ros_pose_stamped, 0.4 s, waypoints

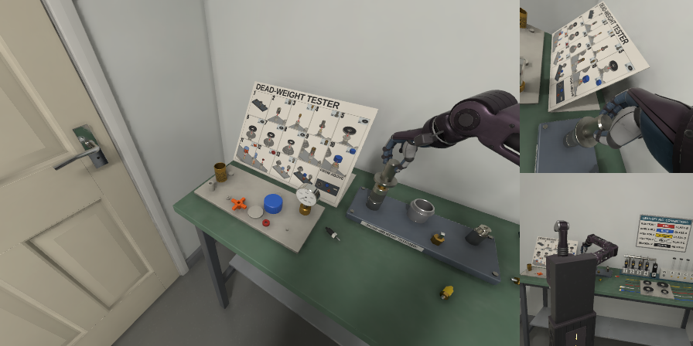R 521 -398 179, 1 1 -100, 100 6 1, 23, tips 13 22 104, 20 57 105, 5 58 105, -9 35 47, -18 35 43. Base. Head -7 40. Camera 136 -15 506, 76 -9 -64, -12 -99 0
pose: {position: {x: 0.5214, y: -0.3977, z: 0.1786}, orientation: {x: 0.687, y: 0.727, z: 0.005, w: 0.001}}
gripper: {position: 0.0226}
thumb: {thumb_x: 0.0129, thumb_y: 0.0224, thumb_z: 0.1042}
index: {index_x: 0.0202, index_y: 0.0573, index_z: 0.1054}
middle: {middle_x: 0.0051, middle_y: 0.0578, middle_z: 0.1050}
ring: {ring_x: -0.0087, ring_y: 0.0354, ring_z: 0.0469}
little: {little_x: -0.0183, little_y: 0.0350, little_z: 0.0428}
base: {forward: 0.0000, left: 0.0000, turn_left: 0.000}
head: {pan: -0.125, tilt: 0.690}

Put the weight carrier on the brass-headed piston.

pose: {position: {x: 0.5223, y: -0.3975, z: 0.1686}, orientation: {x: 0.687, y: 0.727, z: 0.005, w: 0.001}}
gripper: {position: 0.0077}
thumb: {thumb_x: 0.0148, thumb_y: 0.0411, thumb_z: 0.0978}
index: {index_x: 0.0184, index_y: 0.0459, index_z: 0.1022}
middle: {middle_x: 0.0049, middle_y: 0.0483, middle_z: 0.1016}
ring: {ring_x: -0.0089, ring_y: 0.0355, ring_z: 0.0467}
little: {little_x: -0.0178, little_y: 0.0342, little_z: 0.0434}
base: {forward: 0.0001, left: -0.0001, turn_left: 0.000}
